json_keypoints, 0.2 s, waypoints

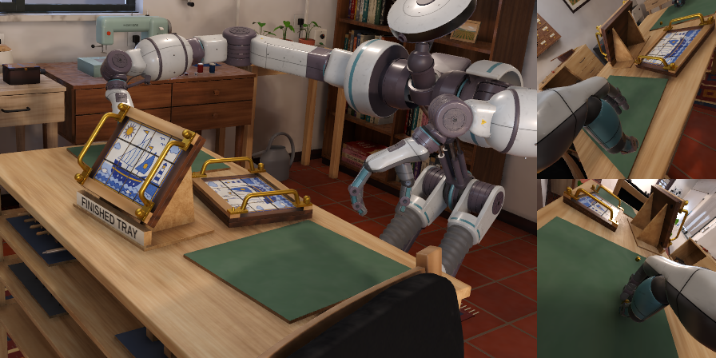R 704 -656 30, 2 3 -100, 52 85 4, 7, tips 21 41 154, 30 68 155, 6 69 155. L 678 257 121, 0 0 -100, -71 70 0, 66, tips 21 -15 153, 30 -101 155, 5 -101 154. Base. Camera 1997 1104 693, -70 -63 -32, -69 72 8
{"right": {"points": [701.9, -659.5, 149.6, 697.3, -667.7, 29.2, 711.6, -644.5, 30.1], "thumb": [21.4, 40.6, 153.7], "index": [29.8, 67.8, 154.5], "middle": [5.6, 68.8, 154.9]}, "left": {"points": [677.8, 257.6, 241.3, 647.5, 287.5, 121.1, 708.8, 227.5, 121.4], "thumb": [21.0, -14.8, 153.2], "index": [30.2, -101.3, 154.8], "middle": [5.5, -100.7, 154.4]}, "base": [0.0, 0.0, 0.000]}

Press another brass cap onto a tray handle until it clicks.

{"right": {"points": [702.9, -659.3, 150.1, 700.3, -664.0, 29.8, 710.8, -647.0, 30.5], "thumb": [23.0, 54.7, 149.7], "index": [29.1, 62.0, 152.7], "middle": [6.0, 63.7, 152.8]}, "left": {"points": [678.3, 257.2, 240.6, 647.7, 287.8, 120.7, 709.5, 228.1, 120.4], "thumb": [20.9, -14.9, 153.2], "index": [30.2, -101.5, 154.8], "middle": [5.5, -100.0, 154.4]}}
